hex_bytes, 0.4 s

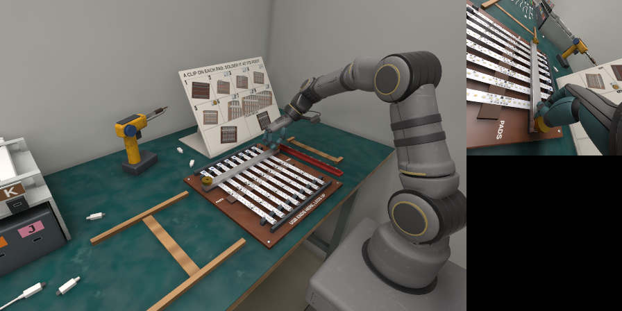R 147 418 743, 0 100 0, -99 0 -13, 0, tips 25 50 94, 17 36 101, 1 47 104. Base. Camera 450, 1 52 85, 100 -2 0

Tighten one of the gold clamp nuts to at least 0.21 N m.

85881B8197FF80A7E4FFF7FC7D38308027FC80C800800800800800800
